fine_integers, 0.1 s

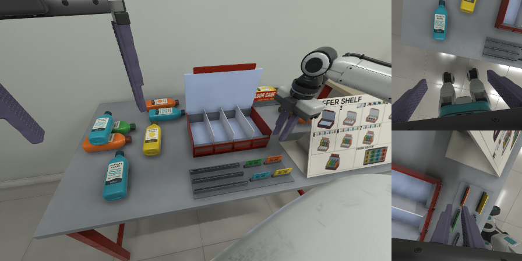R 335 -510 154, 1 0 -100, -99 15 -1, 20. L 373 -1 412, 0 0 -100, 0 -100 0, 128. Base. Head -30 43. Camera 142 -41 549, 63 -37 -68, -50 -87 0
33507,-50955,15373,-20489,23748,-119,1987,37257,-57,41216,-31415,1,5,12800,0,0,0,-5242,7520

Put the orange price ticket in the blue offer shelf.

31730,-50851,14273,-18803,25147,5,1987,37261,-58,41214,-31413,1,-5,12800,0,1,0,-5253,7517
